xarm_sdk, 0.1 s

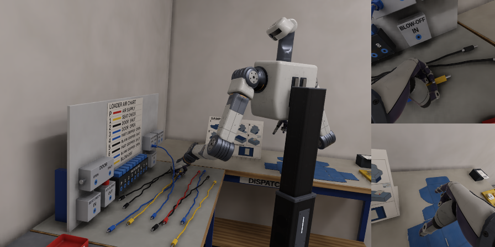R 391 -460 228, 36 4 -93, 10 -99 0, 72, tips 15 -12 123, 15 105 124, 6 43 74, -10 40 66, -22 39 60. L 459 302 -4, 25 -26 -93, -72 -70 0, 0, tips 18 -35 107, 19 -55 109, 6 -43 74, -10 -40 66, -21 -39 60. Base. Camera -927 1199 574, 82 -55 -16, -54 -84 7
right.set_servo_cartesian([390.8, -460.0, 228.3, -179.8, -21.0, 5.8])
right.set_gripper_position(635)
right.move_thumb(15.1, -12.3, 123.0)
right.move_index(15.0, 105.5, 123.6)
right.move_middle(6.1, 43.3, 74.4)
right.move_ring(-9.8, 39.9, 66.3)
right.move_little(-21.6, 38.8, 60.0)
left.set_servo_cartesian([458.9, 301.7, -3.6, -179.9, -21.1, -45.7])
left.set_gripper_position(0)
left.move_thumb(17.9, -34.7, 106.7)
left.move_index(19.2, -55.1, 108.6)
left.move_middle(6.5, -43.2, 74.0)
left.move_ring(-9.6, -40.1, 65.9)
left.move_little(-21.3, -39.3, 59.5)
base.move(0.0, 0.0, 0.0)

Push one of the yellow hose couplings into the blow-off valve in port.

right.set_servo_cartesian([391.0, -459.9, 228.4, -179.8, -21.0, 5.9])
right.set_gripper_position(634)
right.move_thumb(14.9, -11.9, 123.1)
right.move_index(14.8, 105.7, 124.1)
right.move_middle(6.1, 43.3, 74.2)
right.move_ring(-9.7, 40.2, 66.1)
right.move_little(-21.5, 38.7, 59.6)
left.set_servo_cartesian([458.9, 301.8, -4.1, -179.9, -21.0, -45.7])
left.move_thumb(16.9, -32.7, 106.6)
left.move_index(19.6, -49.6, 107.6)
left.move_middle(6.5, -43.2, 74.1)
left.move_little(-21.0, -39.4, 59.3)
base.move(-0.1, 0.1, 0.0)
